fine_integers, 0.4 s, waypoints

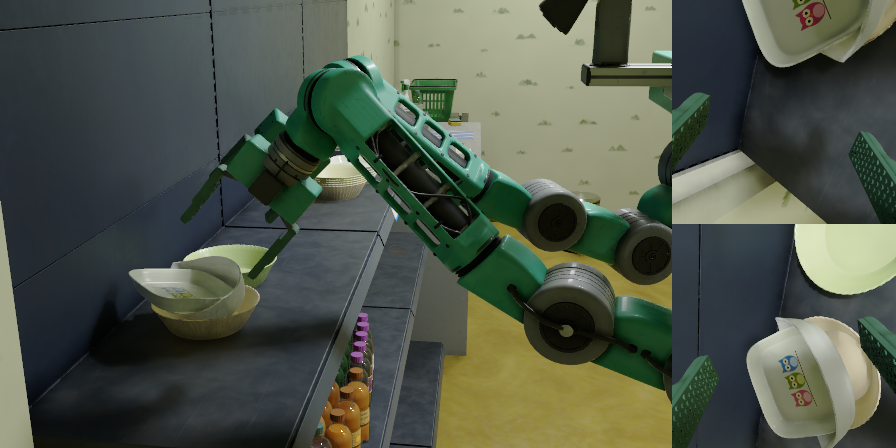R 727 -80 1387, 71 0 -71, -64 -42 -64, 104. L 695 134 1378, 64 0 -76, -76 0 -64, 104. Base. Camera 370 1116 1694, 17 -95 -28, -99 -17 -2
72657,-8049,138658,-21727,13862,-8995,10400,69458,13446,137801,-18149,18160,-6620,10400,0,0,0

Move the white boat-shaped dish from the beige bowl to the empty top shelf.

74546,-7313,136703,-24461,11104,-9610,6399,69792,10616,135933,-19879,18849,-6917,6400,-2,26,0
